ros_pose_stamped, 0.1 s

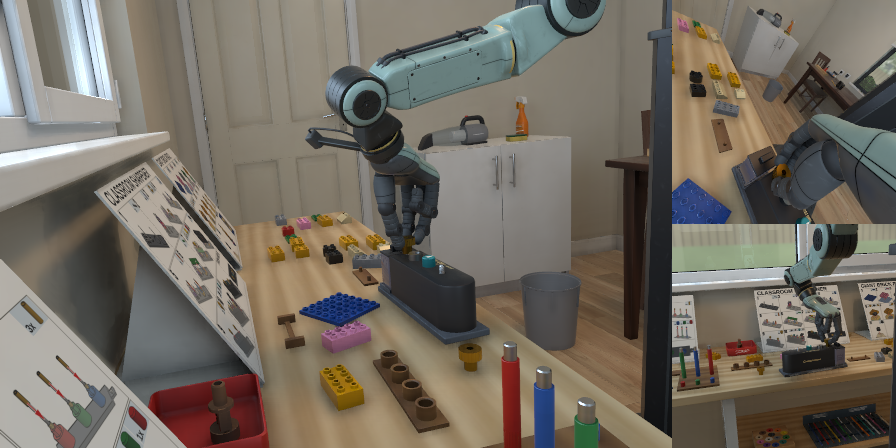R 489 -168 111, 0 -1 -100, -93 -37 0, 17, tips 19 39 148, 30 74 150, 7 76 148, -13 52 67. Base. Camera 955 542 325, -42 -88 -21, -89 45 -9
pose: {position: {x: 0.4885, y: -0.1682, z: 0.1114}, orientation: {x: 0.827, y: -0.562, z: 0.004, w: 0.002}}
gripper: {position: 0.0169}
thumb: {thumb_x: 0.0190, thumb_y: 0.0389, thumb_z: 0.1481}
index: {index_x: 0.0299, index_y: 0.0739, index_z: 0.1495}
middle: {middle_x: 0.0074, middle_y: 0.0760, middle_z: 0.1485}
ring: {ring_x: -0.0135, ring_y: 0.0518, ring_z: 0.0668}
base: {forward: 0.0000, left: 0.0000, turn_left: 0.000}

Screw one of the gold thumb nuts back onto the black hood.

pose: {position: {x: 0.4868, y: -0.1687, z: 0.1113}, orientation: {x: 0.827, y: -0.562, z: 0.001, w: 0.000}}
gripper: {position: 0.0045}
thumb: {thumb_x: 0.0180, thumb_y: 0.0389, thumb_z: 0.1481}
index: {index_x: 0.0299, index_y: 0.0750, index_z: 0.1496}
middle: {middle_x: 0.0074, middle_y: 0.0770, middle_z: 0.1485}
ring: {ring_x: -0.0135, ring_y: 0.0518, ring_z: 0.0667}
